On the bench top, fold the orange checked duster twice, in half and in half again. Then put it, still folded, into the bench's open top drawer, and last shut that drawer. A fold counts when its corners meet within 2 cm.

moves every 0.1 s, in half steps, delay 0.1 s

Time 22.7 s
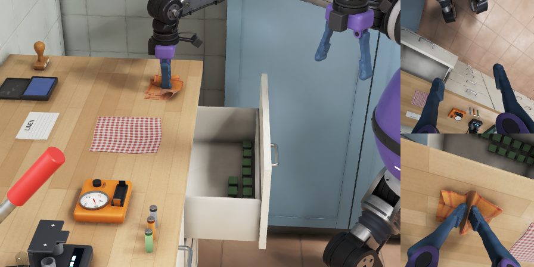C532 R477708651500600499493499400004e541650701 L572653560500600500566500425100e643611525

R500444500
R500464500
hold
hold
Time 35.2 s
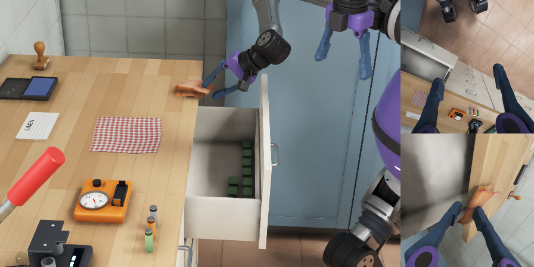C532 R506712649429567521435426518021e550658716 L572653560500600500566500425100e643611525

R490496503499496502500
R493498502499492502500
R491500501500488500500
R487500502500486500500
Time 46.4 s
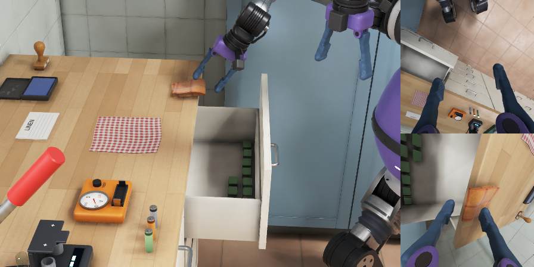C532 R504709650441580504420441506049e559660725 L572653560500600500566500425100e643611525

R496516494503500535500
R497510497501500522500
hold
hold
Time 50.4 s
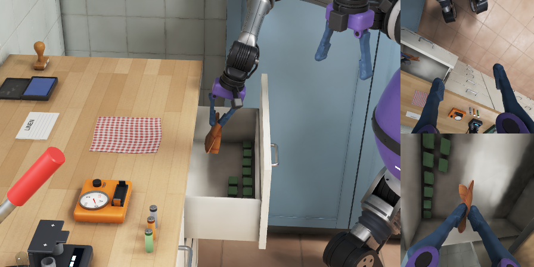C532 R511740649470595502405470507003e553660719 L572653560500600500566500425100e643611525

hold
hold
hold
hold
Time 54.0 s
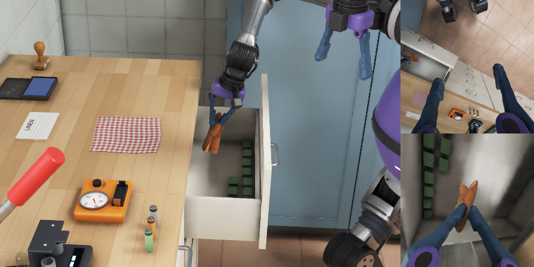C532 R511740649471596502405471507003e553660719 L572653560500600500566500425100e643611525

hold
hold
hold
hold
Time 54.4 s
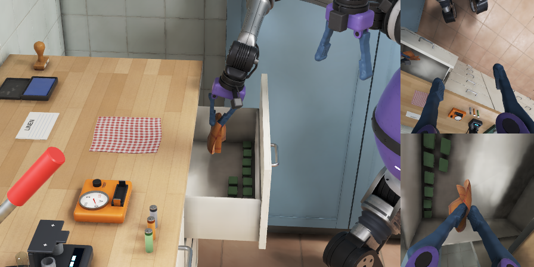C532 R511740649471596502405471507003e553660719 L572653560500600500566500425100e643611525

hold
hold
R477528500500500511500
R457558502502500520500
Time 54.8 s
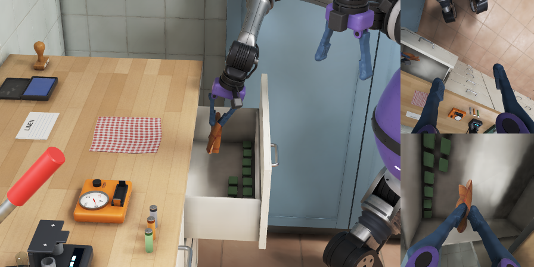C532 R510740649470595502405470507003e552660717 L572653560500600500566500425100e643611525

R451570502500498523500
R454568503500500523500
R473562503500500517500
R494556500
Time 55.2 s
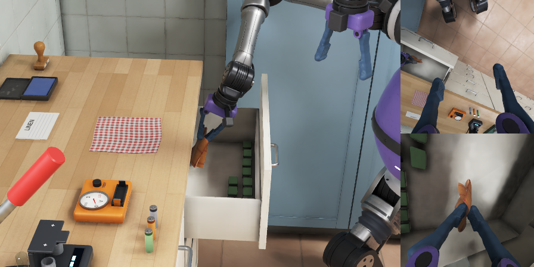C532 R500755649455589503411455506003e546663710 L572653560500600500566500425100e643611525

R520550498499500497500
R535546497499500491500
R539546497500500483500
R535546497499500478500
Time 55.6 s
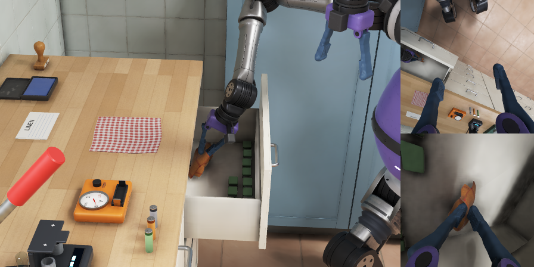C532 R505766649457590503410457506003e544665706 L572653560500600500566500425100e643611525

R530542498497500478500
R524536498497500480500
R513520500
hold
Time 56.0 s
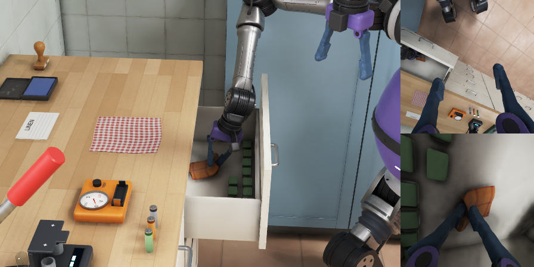C532 R510774648471596502405471507004e542667704 L572653560500600500566500425100e643611525

R502504501501500498500
hold
hold
hold
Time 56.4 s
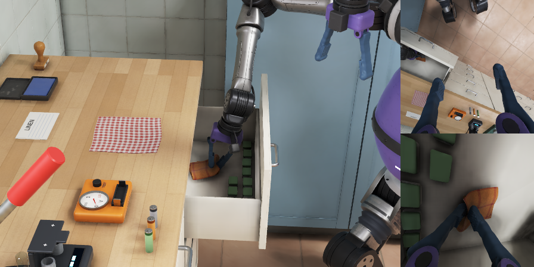C532 R511774648471596502404471507004e542667704 L572653560500600500566500425100e643611525

R504500501501500498512
R508496503501500498528
R510492501
R511482500501500498522
R513458498499500496500
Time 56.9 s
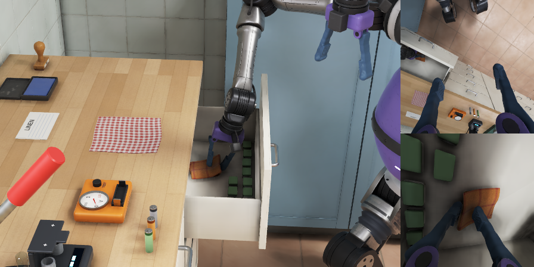C532 R512773649472596502404472507034e543666706 L572653560500600500566500425100e643611525

R517434500498500493500
R520420498499500491500
R522414499501500492500
R520408497501500492500
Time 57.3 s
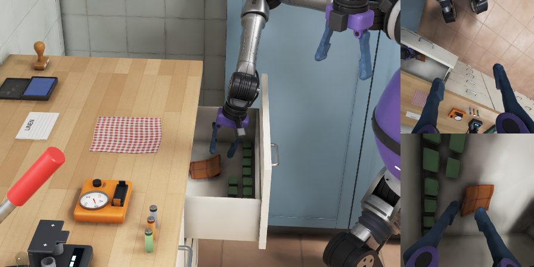C532 R516758648477597501403477507035e549662714 L572653560500600500566500425100e643611525

R518410498500500489500
R511444500
R504482499
hold
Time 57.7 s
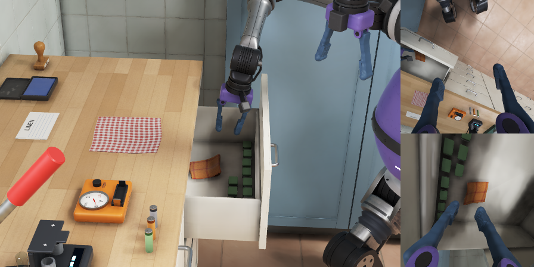C532 R520743648482598501402482507035e553660719 L572653560500600500566500425100e643611525

hold
R492542504501496503500
R485584505501494504500
R483598505500492506500
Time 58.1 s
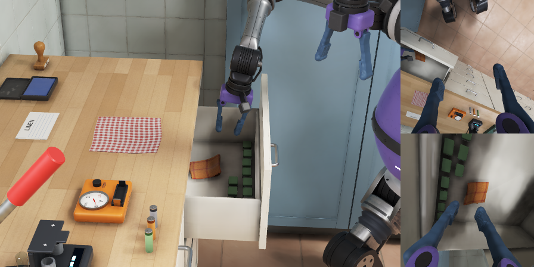C532 R519749649481598501402481505035e550661716 L572653560500600500566500425100e643611525

R485592505500492506500
R488576504499494504500e475512468
R489562502e477506469
R489548500499498502500e483510475
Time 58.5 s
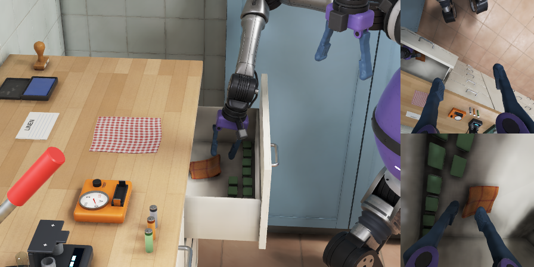C532 R515768649478598500402478500035e545664708 L572653560500600500566500425100e643611525

R491538501
R496520501
R497506501
hold
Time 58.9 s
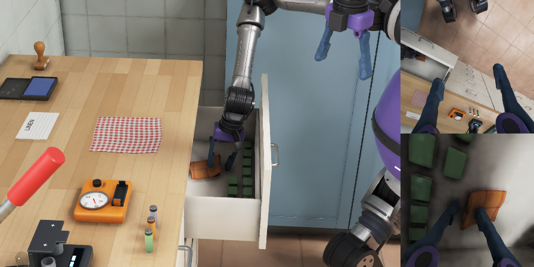C532 R514775650478598500402478500035e543666706 L572653560500600500566500425100e643611525

hold
R496500499501500504489
R490500499499500508479
R490502499499500508500
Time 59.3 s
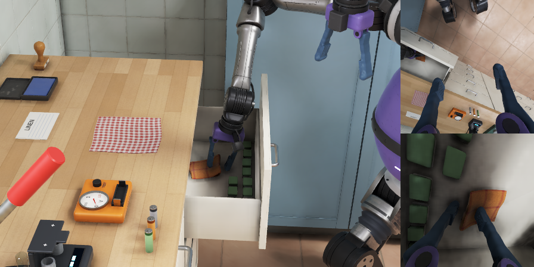C532 R513775650476597500403476500023e543666706 L572653560500600500566500425100e643611525

R491502501500500506493
R494502500500500506500
R496502501
R498502499501500503500
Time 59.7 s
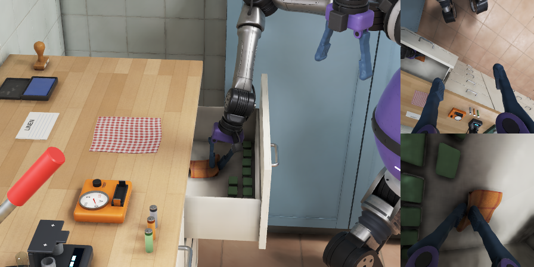C532 R511775650471596500404471500005e543667705 L572653560500600500566500425100e643611525

hold
hold
R500500500500500500495
hold
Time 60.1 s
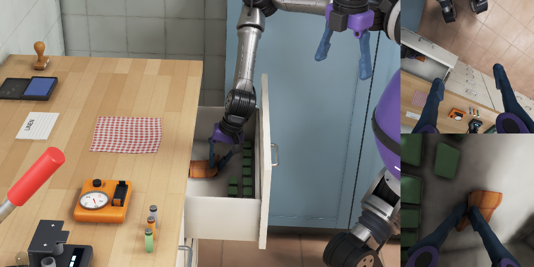C532 R511775649470595500405470500005e543667705 L572653560500600500566500425100e643611525

R500502500
hold
hold
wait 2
R494476500499502504500
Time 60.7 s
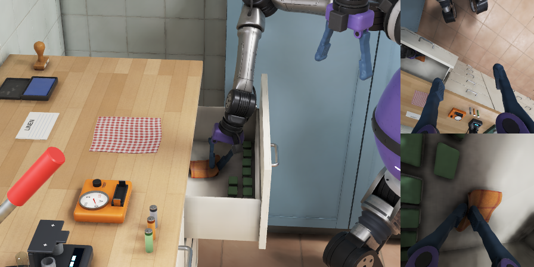C532 R511775649470595500405470500004e543667705 L572653560500600500566500425100e643611525

R483450500499502510500
R470438500500504517500
R460438501501504526500
R446450502502504530500
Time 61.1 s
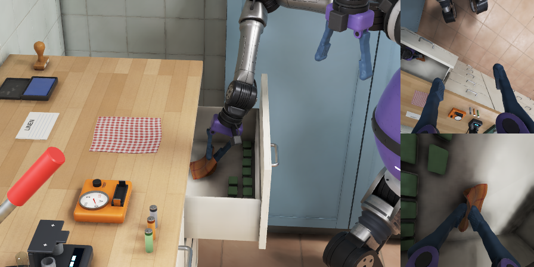C532 R506765649461592500408461502003e546664710 L572653560500600500566500425100e643611525

R435462505501502534500
R426476506501502534500
R426488506501500532500
R455494501501500522500
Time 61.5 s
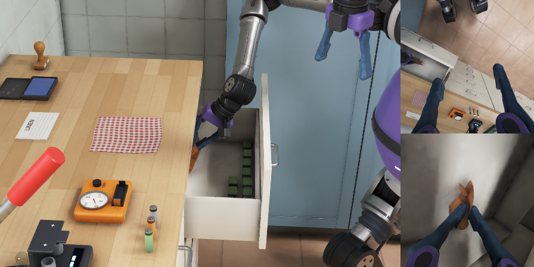C532 R491757650439579502421439503003e545665709 L572653560500600500566500425100e643611525

R485498499
hold
hold
R502500501
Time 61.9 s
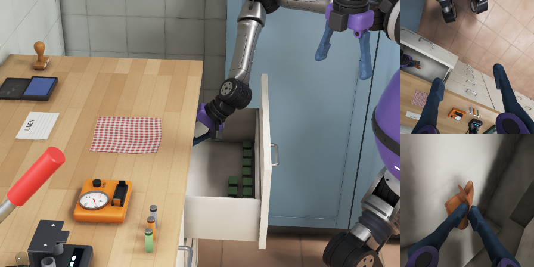C532 R488757650434575502425434503003e545665708 L572653560500600500566500425100e643611525

hold
hold
hold
hold
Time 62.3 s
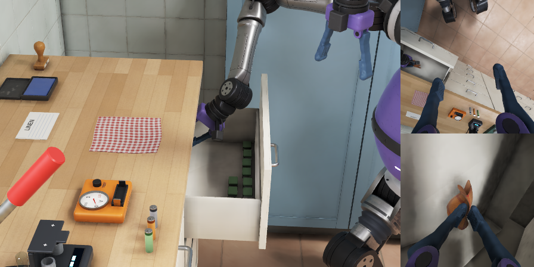C532 R488757650434575502425434503003e545665709 L572653560500600500566500425100e643611525

hold
hold
hold
hold
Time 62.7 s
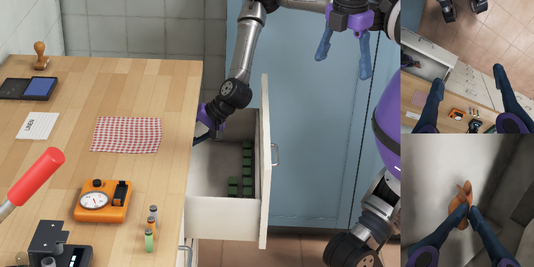C532 R488757650434575502425434503003e545665709 L572653560500600500566500425100e643611525

hold
hold
hold
hold
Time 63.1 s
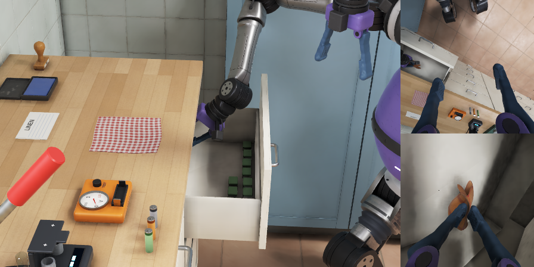C532 R488757650434575502425434503003e545665709 L572653560500600500566500425100e643611525

hold
hold
hold
hold
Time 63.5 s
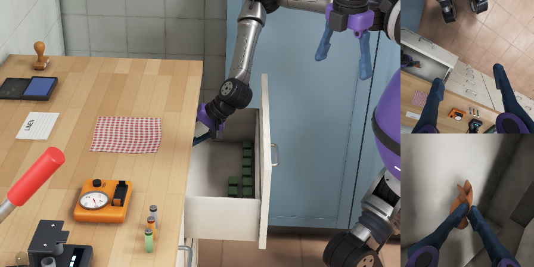C532 R488757650434575502425434503003e545665709 L572653560500600500566500425100e643611525

hold
hold
hold
hold
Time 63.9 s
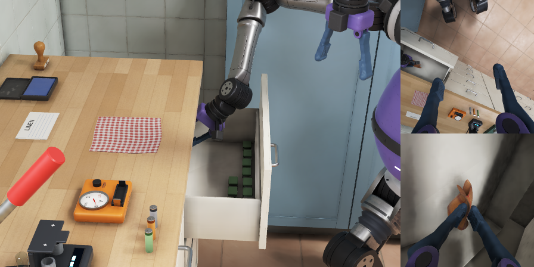C532 R488757650434575502425434503003e545665709 L572653560500600500566500425100e643611525

hold
hold
hold
hold
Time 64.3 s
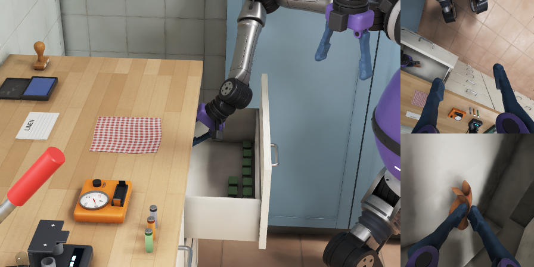C532 R488757650434575502425434503003e545665709 L572653560500600500566500425100e643611525

hold
hold
hold
hold
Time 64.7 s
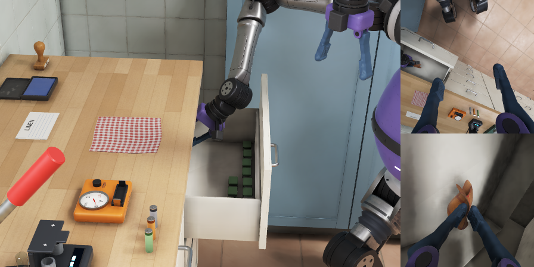C532 R488757650434575502425434503003e545665709 L572653560500600500566500425100e643611525

hold
hold
hold
hold
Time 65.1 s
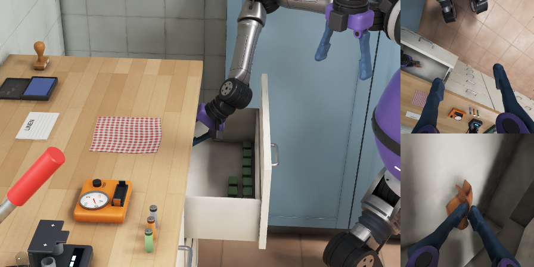C532 R488757650434575502425434503003e545665709 L572653560500600500566500425100e643611525

hold
hold
hold
hold
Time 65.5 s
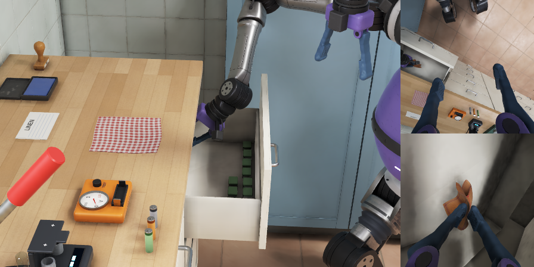C532 R488757650434575502425434503003e545665709 L572653560500600500566500425100e643611525

hold
hold
hold
hold
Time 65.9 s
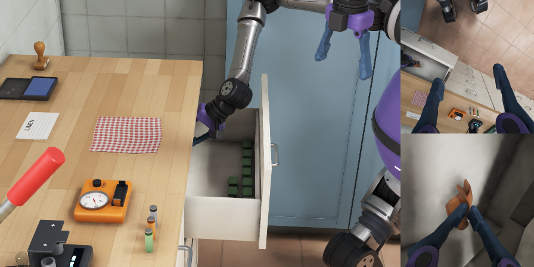C532 R488757650434575502425434503003e545665709 L572653560500600500566500425100e643611525

hold
hold
hold
hold
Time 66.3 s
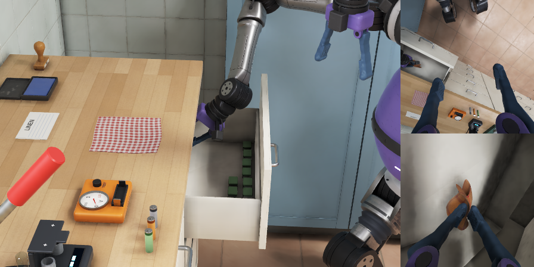C532 R488757650434575502425434503003e545665709 L572653560500600500566500425100e643611525

hold
hold
hold
hold
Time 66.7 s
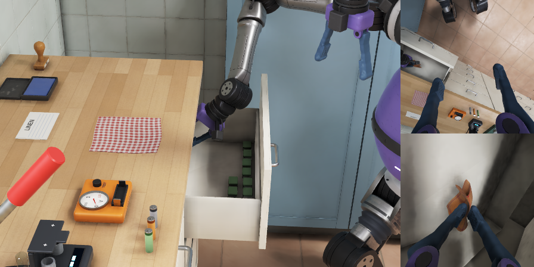C532 R488757650434575502425434503003e545665709 L572653560500600500566500425100e643611525

hold
hold
hold
hold
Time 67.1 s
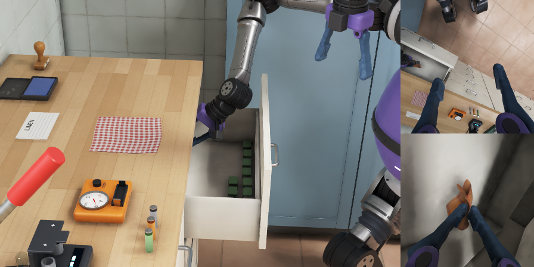C532 R488757650434575502425434503003e545665709 L572653560500600500566500425100e643611525

hold
hold
hold
hold
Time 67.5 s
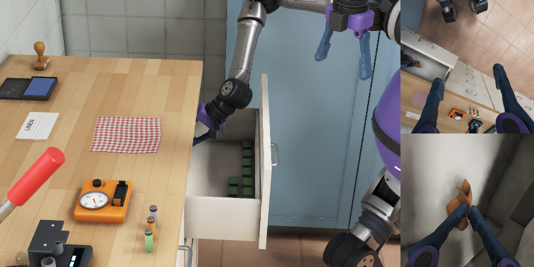C532 R488757650434575502425434503003e545665709 L572653560500600500566500425100e643611525

hold
hold
hold
hold
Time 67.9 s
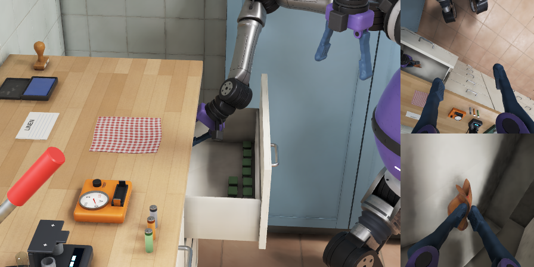C532 R488757650434575502425434503003e545665709 L572653560500600500566500425100e643611525

hold
hold
hold
hold
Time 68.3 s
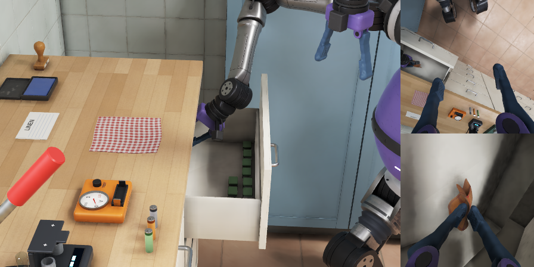C532 R488757650434575502425434503003e545665709 L572653560500600500566500425100e643611525

hold
R500502500
R506512500501500498500
R517520500500500494500e494500492
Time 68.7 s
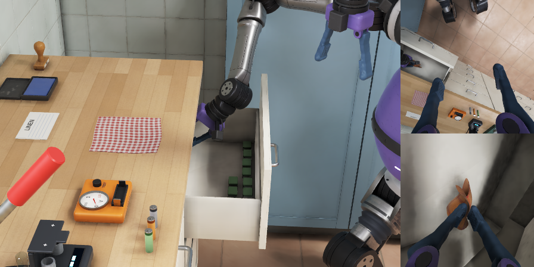C532 R488757650434575502425434503003e545666708 L572653560500600500566500425100e643611525

R533522497500500487500e496496494
R546522495498500480500
R552526497499500474500
R552528497499500472500
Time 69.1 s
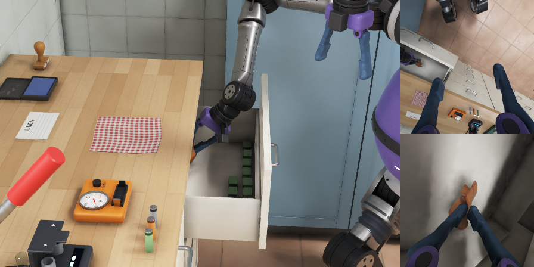C532 R496762650443582502418443503003e545665708 L572653560500600500566500425100e643611525

R548532496499500472500
R544536496499500474500
R537536498500500477500
R530534498498500480500
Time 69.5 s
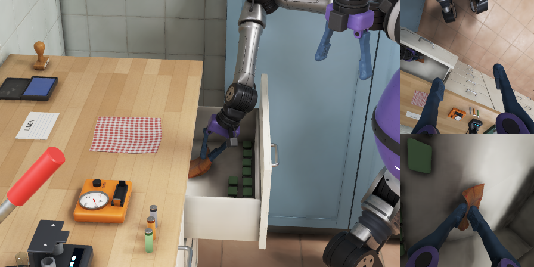C532 R506770649461592502408461503003e544666706 L572653560500600500566500425100e643611525

R524528498498500487500
R517520500499500491500
R509512499
hold
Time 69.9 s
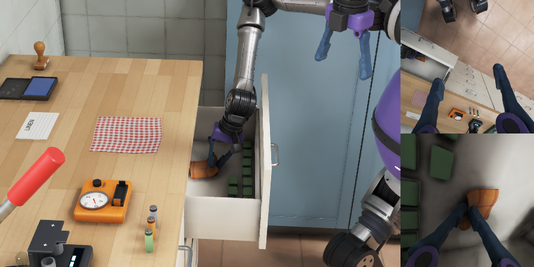C532 R511775649469595501405469503004e543667705 L572653560500600500566500425100e643611525

R502502501
hold
hold
R508498501500500494512
R517494500499500491526
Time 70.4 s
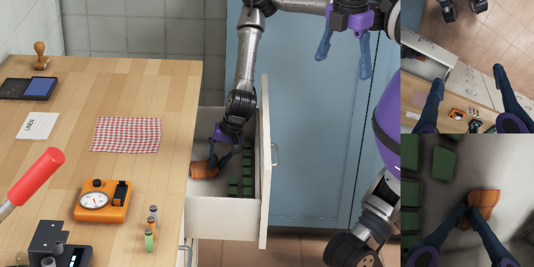C532 R511775649470595501405470503004e543667705 L572653560500600500566500425100e643611525

R520488498500500489500
R520480498500500489528
R515458499501500492500
R513436498500500494500
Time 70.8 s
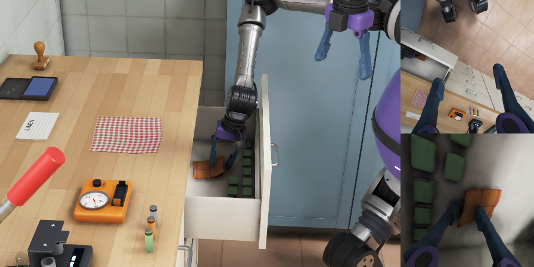C532 R516771649477597501403477503033e545665708 L572653560500600500566500425100e643611525

R511424498500502494500
R511418498500504494497
R513414500499504496500
R513416500501504496500
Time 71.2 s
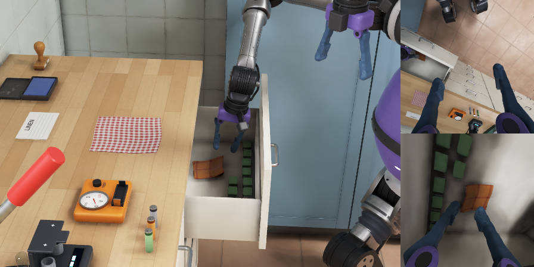C532 R518754648481598501402481505033e551661717 L572653560500600500566500425100e643611525

R506446500
hold
hold
R500502500
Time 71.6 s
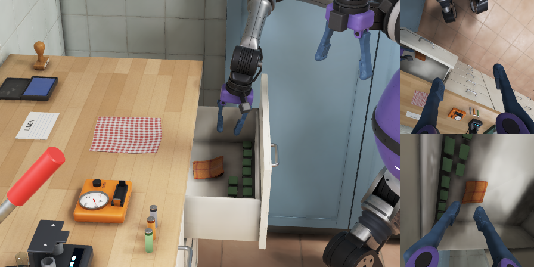C532 R520744648482598501402482506030e553661718 L572653560500600500566500425100e643611525

hold
hold
R507458492500500500497
R515416482500500500493
R518402479
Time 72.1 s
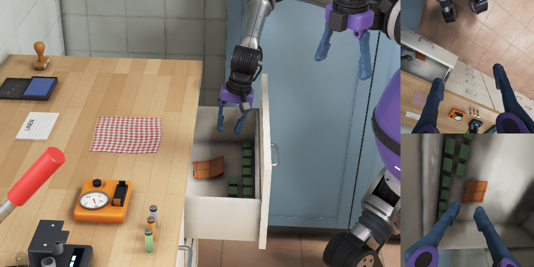C532 R521738647482598501402482507026e554660720 L572653560500600500566500425100e643611525

R519406477500500500496
R521414471
R529424461500500500491
R540440448e468482463 Le500500500
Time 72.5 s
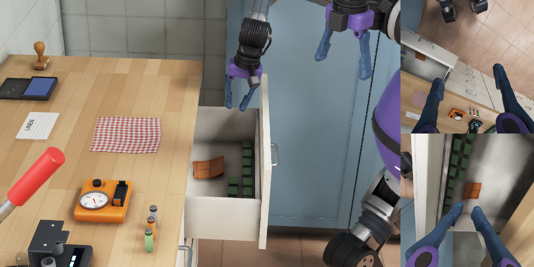C532 R526718641482598501402482507014e552658718 L572653560500600500566500425100e643611525

R547458438501500503490e459476449
R552474431501502504500e452476437
R558490427501500504500e450476425
R562506426500500506500e450478412
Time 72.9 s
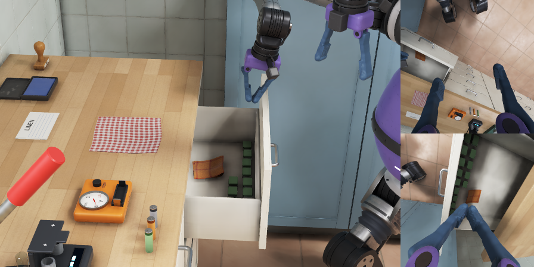C532 R536710627480598501402479507000e542653704 L572652560500600500566500425100e643611525

R561518428500500506500e454486401
R554532436500500506500e462492404
R545544444499500508500
R531554456499500508500
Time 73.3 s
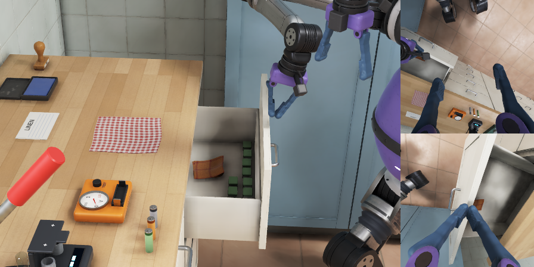C532 R549715612474596502404474507000e533651682 L572653560500600500566500425100e643611525

R514564467499500508500
R501574479499500508500
R489572488500500511500
R467546497501498515500
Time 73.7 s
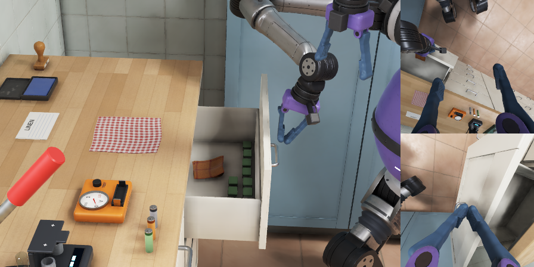C532 R552730606467594503406467507000e531658670 L572653560500600500566500425100e643611525

R448514503500498519500
R437500505500500523500
R428498504501500526500e500492506
R420498506501500526500e501492509
